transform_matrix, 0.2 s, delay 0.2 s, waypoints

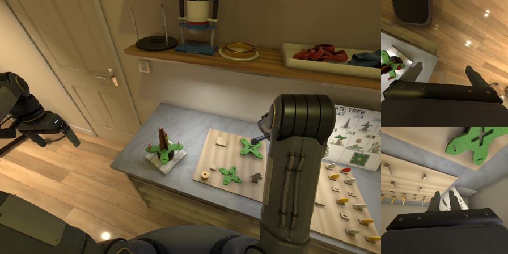R 485 -452 994, 9 -57 -82, 99 16 0, 22. L 400 463 1164, 0 0 -100, 0 100 0, 110. Base. Camera 54 -1 1585, 70 -2 -71, -3 -100 0
right matrix: -0.127 0.988 0.090 0.485 0.806 0.156 -0.570 -0.452 -0.577 0.000 -0.816 0.994; gripper: 0.022
left matrix: -1.000 0.000 -0.002 0.400 0.000 1.000 0.000 0.463 0.002 0.000 -1.000 1.164; gripper: 0.110
base: 0.000 0.000 0.000

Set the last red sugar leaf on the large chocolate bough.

right matrix: 0.078 0.995 -0.058 0.474 0.814 -0.097 -0.572 -0.540 -0.575 -0.003 -0.818 0.987
left matrix: -1.000 0.000 -0.001 0.400 0.000 1.000 0.001 0.464 0.001 0.001 -1.000 1.164
